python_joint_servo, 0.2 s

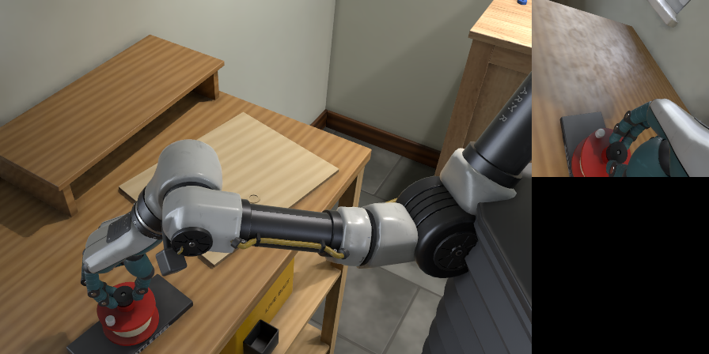R joints 22 -9 85 -10 -70 3, 564 -176 903, 0 1 -100, 100 -5 0, 17, tips 14 30 124, 25 62 124, 6 64 125, -10 43 56, -22 42 51. Torso joints 435. Camera 433 301 1548, -9 -73 -68, -99 12 1
arm.servo_j([0.383, -0.148, 1.490, -0.178, -1.226, 0.061])
arm.gripper.move(0.017)
arm.move_thumb(0.014, 0.030, 0.124)
arm.move_index(0.025, 0.062, 0.124)
arm.move_middle(0.006, 0.064, 0.125)
arm.move_ring(-0.010, 0.043, 0.056)
arm.move_little(-0.022, 0.042, 0.051)
torso.move(0.435)

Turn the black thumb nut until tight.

arm.servo_j([0.386, -0.158, 1.480, -0.216, -1.223, 0.097])
arm.gripper.move(0.002)
arm.move_thumb(0.024, 0.062, 0.110)
arm.move_index(0.022, 0.050, 0.120)
arm.move_middle(0.005, 0.050, 0.119)
arm.move_little(-0.021, 0.042, 0.051)
